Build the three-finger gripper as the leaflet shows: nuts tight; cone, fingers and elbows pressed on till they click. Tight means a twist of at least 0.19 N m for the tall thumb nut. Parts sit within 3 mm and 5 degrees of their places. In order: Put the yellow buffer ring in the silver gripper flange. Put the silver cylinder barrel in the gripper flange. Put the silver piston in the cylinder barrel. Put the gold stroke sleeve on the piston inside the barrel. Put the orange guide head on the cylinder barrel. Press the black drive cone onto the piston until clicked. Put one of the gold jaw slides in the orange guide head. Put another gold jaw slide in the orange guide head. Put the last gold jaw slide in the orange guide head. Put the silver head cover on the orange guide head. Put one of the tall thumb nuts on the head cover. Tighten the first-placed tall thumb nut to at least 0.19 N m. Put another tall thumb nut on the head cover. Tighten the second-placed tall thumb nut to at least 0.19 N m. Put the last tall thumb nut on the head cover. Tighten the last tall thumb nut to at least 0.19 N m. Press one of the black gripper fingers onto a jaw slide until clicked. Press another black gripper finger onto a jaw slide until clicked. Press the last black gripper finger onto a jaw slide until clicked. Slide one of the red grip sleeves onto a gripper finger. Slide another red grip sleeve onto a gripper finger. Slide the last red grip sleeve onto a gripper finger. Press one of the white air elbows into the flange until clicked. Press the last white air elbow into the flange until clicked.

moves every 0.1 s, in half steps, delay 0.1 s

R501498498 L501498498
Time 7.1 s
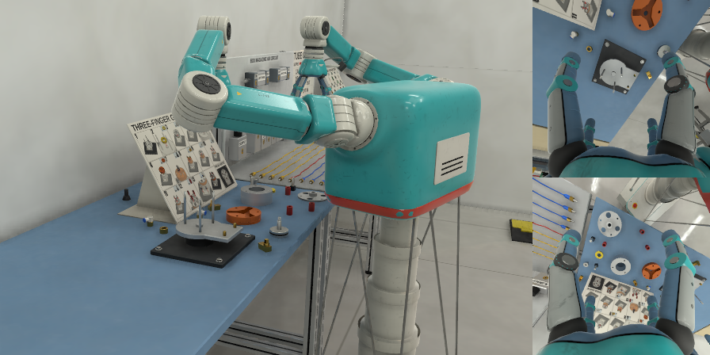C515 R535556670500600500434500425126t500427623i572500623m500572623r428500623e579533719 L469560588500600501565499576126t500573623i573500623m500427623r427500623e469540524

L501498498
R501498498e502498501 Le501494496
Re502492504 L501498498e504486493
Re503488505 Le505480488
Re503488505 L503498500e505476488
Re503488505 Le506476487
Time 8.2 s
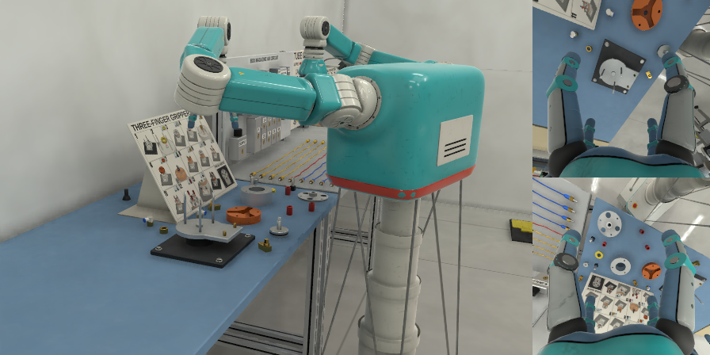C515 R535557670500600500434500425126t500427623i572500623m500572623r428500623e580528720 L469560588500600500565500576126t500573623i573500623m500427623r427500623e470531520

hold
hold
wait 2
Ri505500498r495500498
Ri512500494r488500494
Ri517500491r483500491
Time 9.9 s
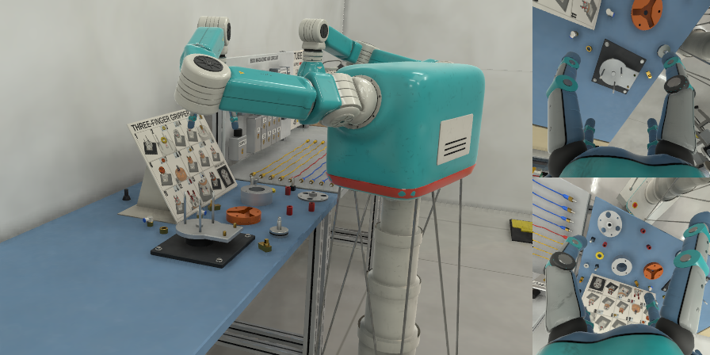C515 R534559671500600500432500427111t500438624i596500609m500562624r408500612e581526721 L469560588500600500565500576126t500573623i573500623m500427623r427500623e470530520

R461586535500526500500t500505500m500489500
R455596540500530500500t500505500m500488500
R453602539500530500500t500506500m500489499
R455604537499530502500t500507500m500489495
R456604536499530502500t500508500m500488492
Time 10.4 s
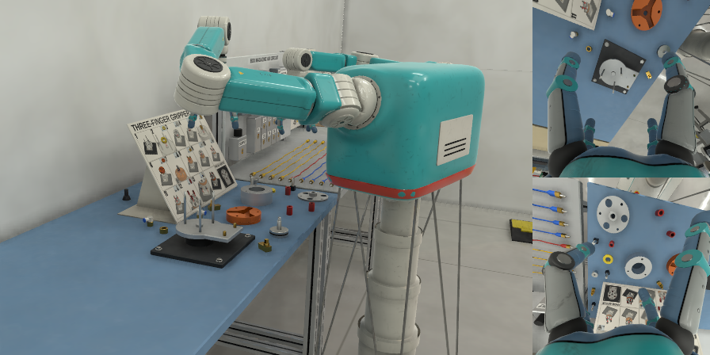C515 R523583680501600500416501446085t500448623i596500609m500546623r408500612e581535722 L469560588500600500565500576126t500573623i573500623m500427623r427500623e470531520

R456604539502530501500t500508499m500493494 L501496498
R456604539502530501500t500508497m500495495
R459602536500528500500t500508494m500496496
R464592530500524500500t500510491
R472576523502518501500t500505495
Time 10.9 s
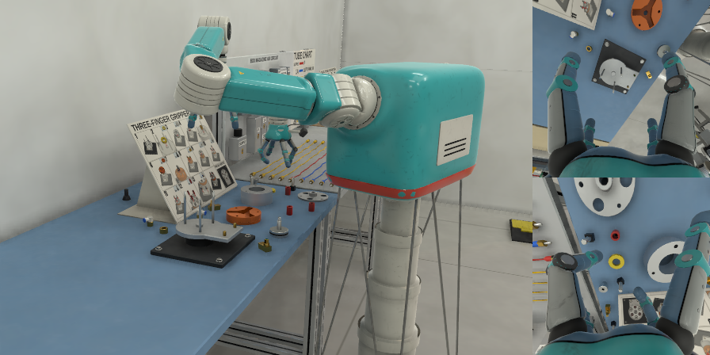C515 R511612691501600500404501471059t500461620i596500609m500533614r408500612e577551718 L469560588500600500565500576126t500573623i573500623m500427623r427500623e470531520

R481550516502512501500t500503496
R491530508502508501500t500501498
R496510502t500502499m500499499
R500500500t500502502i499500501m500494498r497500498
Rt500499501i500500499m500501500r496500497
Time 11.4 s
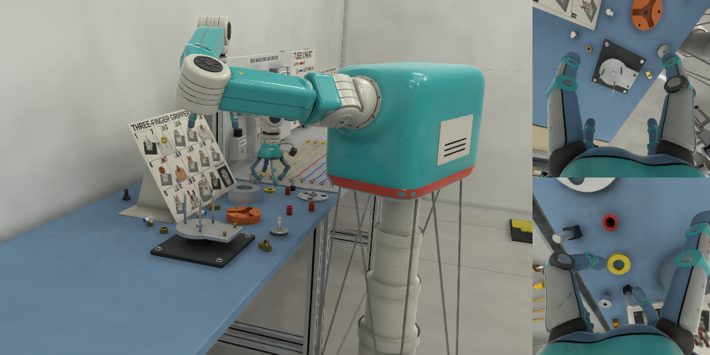C515 R506625695500600500402501481051t500467613i596500609m500531612r407500612e574559713 L469560588500600500565500576126t500573623i573500623m500427623r427500623e470531520

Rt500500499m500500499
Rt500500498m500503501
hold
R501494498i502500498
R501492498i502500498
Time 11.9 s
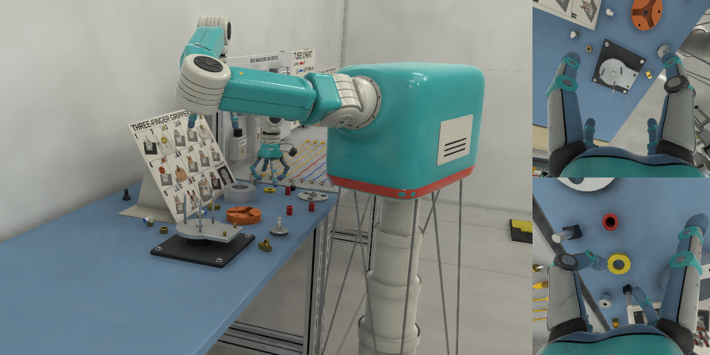C515 R506625695500600500402500481050t500468613i593500611m500531612r405500610e575559713 L469560588500600500565500576126t500573623i573500623m500427623r427500623e470531520

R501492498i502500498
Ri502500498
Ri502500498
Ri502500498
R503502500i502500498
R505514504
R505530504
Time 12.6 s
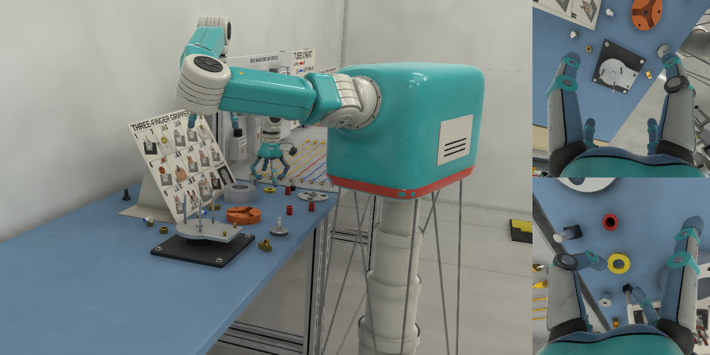C515 R506626695500600500402500481050t500468613i590500613m500531612r405500610e575559713 L469560588500600500565500576126t500573623i573500623m500427623r427500623e470531520

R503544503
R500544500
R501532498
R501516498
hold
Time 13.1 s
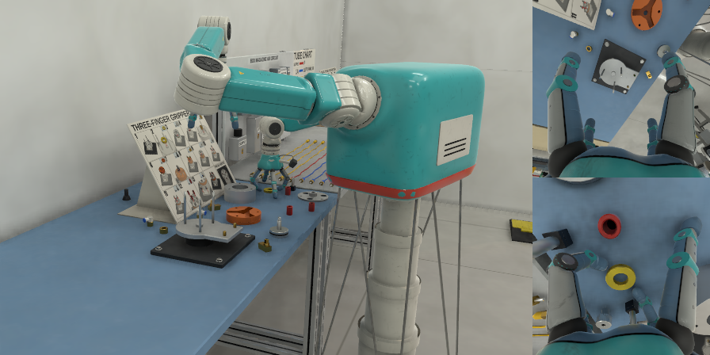C515 R507636696500600500402500481050t500468613i590500614m500531612r405500610e575565711 L469560588500600500565500576126t500573623i573500623m500427623r427500623e470531520

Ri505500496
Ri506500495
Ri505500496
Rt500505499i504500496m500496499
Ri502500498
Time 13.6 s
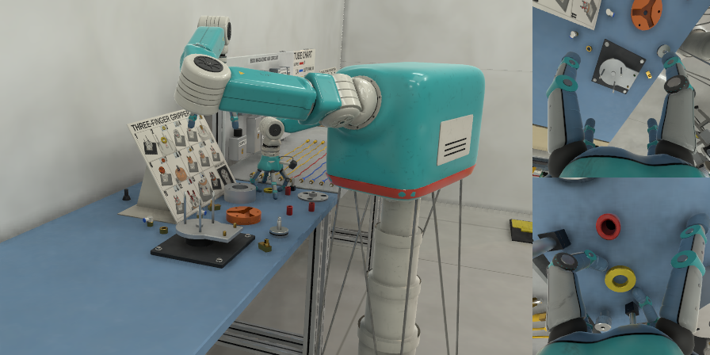C515 R506636696500600501402500481050t500468612i595500610m500531612r405500610e575565711 L469560588500600500565500576126t500573623i573500623m500427623r427500623e470531520

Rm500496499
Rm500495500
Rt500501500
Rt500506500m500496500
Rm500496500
